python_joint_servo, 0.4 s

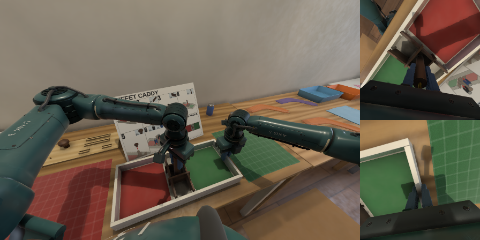R joints 83 31 -97 93 -96 80 -147, 476 -118 36, 0 0 -100, 50 -87 0, 10. L joints 90 32 -94 118 88 -86 -125, 361 78 103, 0 0 -100, 53 85 0, 24. Torso joints 337. Base. Camera 114 17 498, 78 16 -61, 20 -98 0
right.servo_j([1.453, 0.541, -1.687, 1.621, -1.682, 1.401, -2.570])
right.gripper.move(0.010)
left.servo_j([1.578, 0.557, -1.649, 2.065, 1.541, -1.502, -2.186])
left.gripper.move(0.024)
torso.move(0.337)
base.move(0.000, 0.000, 0.000)

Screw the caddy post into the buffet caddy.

right.servo_j([1.451, 0.540, -1.689, 1.621, -1.685, 1.399, -2.570])
right.gripper.move(0.000)
left.servo_j([1.576, 0.558, -1.660, 2.065, 1.531, -1.493, -2.867])
left.gripper.move(0.000)
torso.move(0.338)
